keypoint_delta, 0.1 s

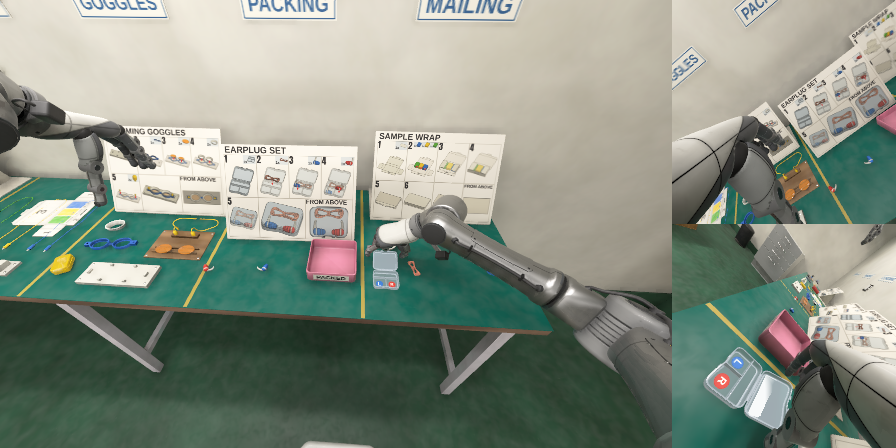R 146 589 494, 0 97 25, -99 -2 10, 57, tips 10 1 134, 16 101 135, 7 47 80, -11 44 71. L -394 271 412, 0 100 0, -6 0 -100, 104, tips 9 10 133, 25 -112 135, 6 -113 135, -11 -113 131. Base. Head 3 43. Camera 627, 0 68 73, 100 0 0

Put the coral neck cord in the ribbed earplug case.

R500489500496500501505500499t500502500i500497500m500500500r500500500 L500500500500500500500500500 B500500500
